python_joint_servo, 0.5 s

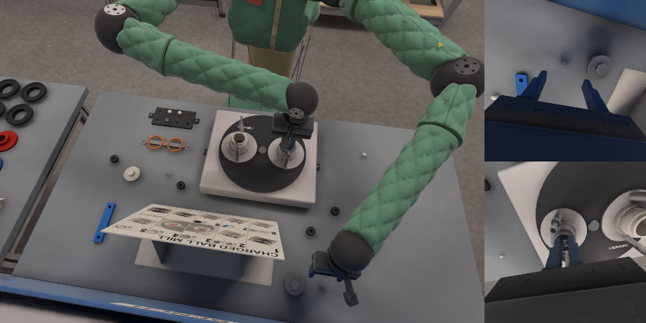R joints 100 9 -96 98 -81 84 -100, 667 210 155, 0 0 -100, 14 -99 0, 12. L joints 100 41 -114 69 97 -68 35, 1000 406 64, 17 3 -99, 14 -99 0, 68. Torso joints 574. Base. Camera 1129 197 903, -43 -12 -89, -28 96 0
right.servo_j([1.751, 0.155, -1.679, 1.713, -1.416, 1.465, -1.741])
right.gripper.move(0.012)
left.servo_j([1.754, 0.715, -1.995, 1.212, 1.701, -1.194, 0.612])
left.gripper.move(0.068)
torso.move(0.574)
base.move(0.000, 0.000, 0.000)

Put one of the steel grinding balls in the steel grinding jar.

right.servo_j([1.752, 0.156, -1.679, 1.716, -1.417, 1.464, -1.739])
right.gripper.move(0.000)
left.servo_j([1.728, 0.697, -1.998, 1.153, 1.709, -1.169, 0.574])
torso.move(0.573)
